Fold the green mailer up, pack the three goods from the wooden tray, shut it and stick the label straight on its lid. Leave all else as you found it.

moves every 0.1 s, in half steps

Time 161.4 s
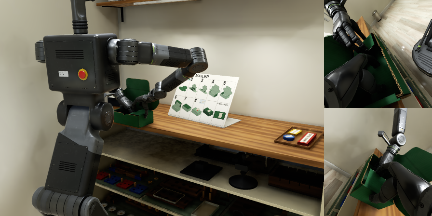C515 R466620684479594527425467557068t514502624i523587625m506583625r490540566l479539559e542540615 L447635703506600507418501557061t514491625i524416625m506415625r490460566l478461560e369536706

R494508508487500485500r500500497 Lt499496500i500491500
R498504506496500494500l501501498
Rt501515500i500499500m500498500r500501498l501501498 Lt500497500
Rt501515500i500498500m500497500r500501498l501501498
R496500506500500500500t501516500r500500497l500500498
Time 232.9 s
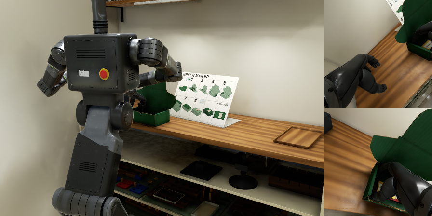C515 R459624714488598517572497569057t515511625i524583625m506583626r490540566l479540559e515558653 L412598746513599500421510439063t515492625i524414626m506414625r490459566l479461560e343575672

B501503500
Rt500500499
B500501500
Ri500500501 B500502500
B501504500
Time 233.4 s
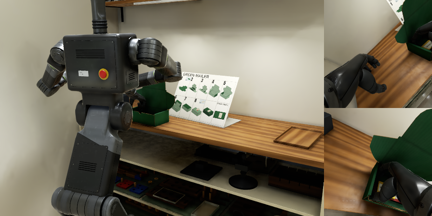C515 R458624714488598517572497569057t515511624i524583625m506583626r490540566l479540559e514558654 L411598746513599501421510439063t515492625i524414626m506414625r490459566l479461560e342575673

B502507500
Rt500500501 B502509500
B503510500
Rt500500501 B503511500
Ri500500499 B503513500
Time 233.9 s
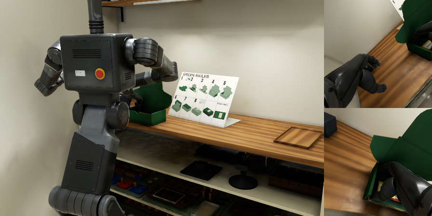C515 R453624718488598517572497569057t515511625i524583626m506583626r490540566l479540559e510558657 L406598750513599500421510439063t515492625i524414626m506414625r490459566l479461560e338575676

B503514500
B504515500
B504516500
B504516500
Ri500500501 B504516500
